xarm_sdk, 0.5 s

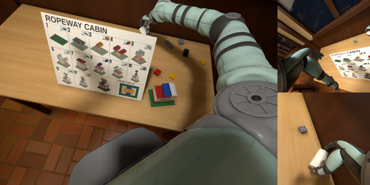R 670 -427 770, 1 0 -100, 100 -8 1, 58, tips 13 5 104, 17 76 105, 4 76 105. L 468 3 1178, 0 0 -100, -100 0 0, 81, tips 13 10 103, 18 -89 104, 3 -90 105. Base. Head -30 55. Camera 161 -38 1270, 31 -29 -91, -49 -87 11
right.set_servo_cartesian([670.4, -426.6, 770.1, 179.4, -0.1, 85.4])
right.set_gripper_position(616)
right.move_thumb(12.6, 5.1, 104.4)
right.move_index(17.5, 75.8, 104.9)
right.move_middle(3.7, 76.5, 105.2)
left.set_servo_cartesian([467.8, 2.7, 1178.1, -180.0, 0.1, -90.0])
left.set_gripper_position(850)
left.move_thumb(12.7, 10.3, 103.3)
left.move_index(17.8, -89.0, 104.3)
left.move_middle(3.4, -89.5, 105.2)
base.move(0.0, 0.0, 0.0)
head.move(-30.0, 55.0)

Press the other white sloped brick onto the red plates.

right.set_servo_cartesian([602.9, -439.1, 851.1, 179.7, -0.1, 91.0])
right.set_gripper_position(458)
right.move_thumb(13.6, 23.9, 103.0)
right.move_index(17.0, 63.5, 104.9)
right.move_middle(3.8, 69.8, 105.0)
left.set_servo_cartesian([467.6, 2.7, 1178.1, -179.9, 0.1, -90.0])
base.move(0.2, 0.0, 0.0)
head.move(-29.9, 54.9)
